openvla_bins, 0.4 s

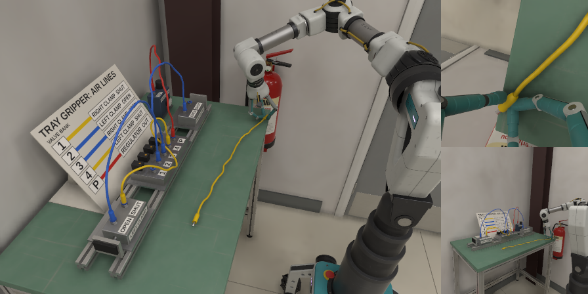R 178 -124 1341, 24 55 80, -85 -27 45, 5, tips 0 -17 197, -1 3 196, -7 2 199. Camera 740, 1 -78 -62

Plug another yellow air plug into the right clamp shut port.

126 121 121 128 129 132 62 128 128 128 128 128 128 128 128 128
